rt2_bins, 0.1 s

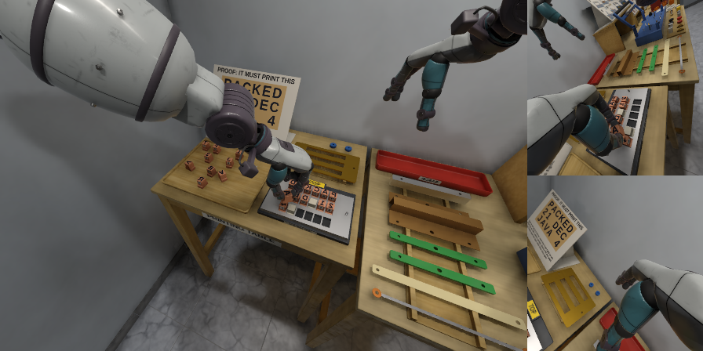R 685 -370 254, 0 0 -100, 100 0 0, 119, tips 21 -14 152, 30 130 154, 6 130 154. L 572 -82 89, 0 0 -100, -27 96 0, 5, tips 22 -40 152, 24 -75 154, 9 -56 79. Base. Head -3 46. Camera 243 -5 491, 70 -3 -72, -5 -100 0

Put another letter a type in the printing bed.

0 128 128 128 128 128 128 0 128 128 128 128 128 128 128 128 128 127 126 128 128 128 138 255 128 128 128 128 128 128 128 128 128 128 128 128 128 128
